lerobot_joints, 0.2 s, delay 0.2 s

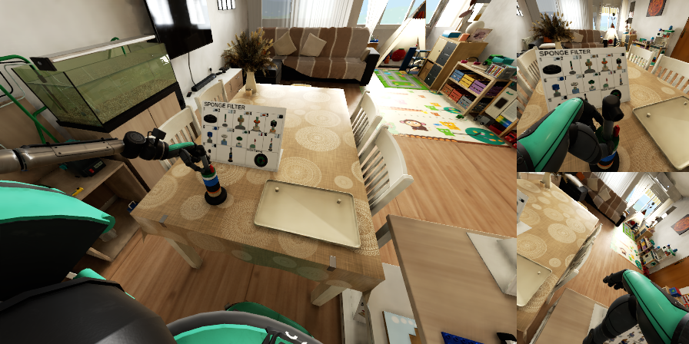R joints 8 111 18 112 101 -69 29, 444 -352 476, 0 0 -100, 100 0 0, 96, tips 15 -12 123, 21 106 124, 4 106 125, -13 107 122, -28 104 102. L joints 70 95 -93 99 142 -26 -17, 448 404 185, 8 -61 -79, -99 -12 -1, 18, tips 15 -24 124, 15 -69 125, 6 -43 74, -10 -40 66, -22 -39 60. Torso joints 314. Base. Head 23 42. Camera 102 33 612, 64 29 -71, 39 -92 -2
{"right_j1.pos": 8.3, "right_j2.pos": 110.6, "right_j3.pos": 17.9, "right_j4.pos": 112.2, "right_j5.pos": 100.8, "right_j6.pos": -69.0, "right_j7.pos": 29.0, "right_grip.pos": 100, "right_thumb_x.pos": 14.9, "right_thumb_y.pos": -12.0, "right_thumb_z.pos": 123.1, "right_index_x.pos": 21.1, "right_index_y.pos": 105.6, "right_index_z.pos": 124.2, "right_middle_x.pos": 4.0, "right_middle_y.pos": 106.2, "right_middle_z.pos": 125.3, "right_ring_x.pos": -12.5, "right_ring_y.pos": 106.7, "right_ring_z.pos": 121.6, "right_little_x.pos": -28.2, "right_little_y.pos": 104.4, "right_little_z.pos": 102.2, "left_j1.pos": 70.4, "left_j2.pos": 95.0, "left_j3.pos": -92.9, "left_j4.pos": 99.0, "left_j5.pos": 141.9, "left_j6.pos": -26.3, "left_j7.pos": -17.3, "left_grip.pos": 18, "left_thumb_x.pos": 15.3, "left_thumb_y.pos": -23.8, "left_thumb_z.pos": 124.1, "left_index_x.pos": 15.2, "left_index_y.pos": -69.2, "left_index_z.pos": 125.1, "left_middle_x.pos": 6.5, "left_middle_y.pos": -43.5, "left_middle_z.pos": 74.0, "left_ring_x.pos": -9.9, "left_ring_y.pos": -40.0, "left_ring_z.pos": 66.1, "left_little_x.pos": -21.6, "left_little_y.pos": -39.1, "left_little_z.pos": 59.7, "t1.pos": 313.7, "forward.pos": 0.0, "left.pos": 0.0, "turn_left.pos": 0.0, "pan.pos": 23.0, "tilt.pos": 42.0}

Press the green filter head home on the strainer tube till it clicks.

{"right_j1.pos": 8.3, "right_j2.pos": 110.6, "right_j3.pos": 17.9, "right_j4.pos": 112.3, "right_j5.pos": 100.8, "right_j6.pos": -69.0, "right_j7.pos": 29.0, "right_grip.pos": 100, "right_thumb_x.pos": 14.9, "right_thumb_y.pos": -11.9, "right_thumb_z.pos": 123.1, "right_index_x.pos": 21.1, "right_index_y.pos": 105.6, "right_index_z.pos": 124.2, "right_middle_x.pos": 3.9, "right_middle_y.pos": 106.2, "right_middle_z.pos": 125.3, "right_ring_x.pos": -12.6, "right_ring_y.pos": 106.7, "right_ring_z.pos": 121.6, "right_little_x.pos": -28.2, "right_little_y.pos": 104.3, "right_little_z.pos": 102.2, "left_j1.pos": 69.8, "left_j2.pos": 93.7, "left_j3.pos": -93.6, "left_j4.pos": 98.3, "left_j5.pos": 142.8, "left_j6.pos": -25.4, "left_j7.pos": -18.1, "left_grip.pos": 19, "left_thumb_x.pos": 15.4, "left_thumb_y.pos": -23.6, "left_thumb_z.pos": 124.1, "left_index_x.pos": 14.9, "left_index_y.pos": -69.5, "left_index_z.pos": 125.1, "left_middle_x.pos": 6.4, "left_middle_y.pos": -43.5, "left_middle_z.pos": 74.1, "left_ring_x.pos": -9.9, "left_ring_y.pos": -40.0, "left_ring_z.pos": 66.2, "left_little_x.pos": -21.4, "left_little_y.pos": -39.1, "left_little_z.pos": 59.8, "t1.pos": 313.7, "forward.pos": 0.0, "left.pos": 0.0, "turn_left.pos": 0.0, "pan.pos": 22.9, "tilt.pos": 42.0}
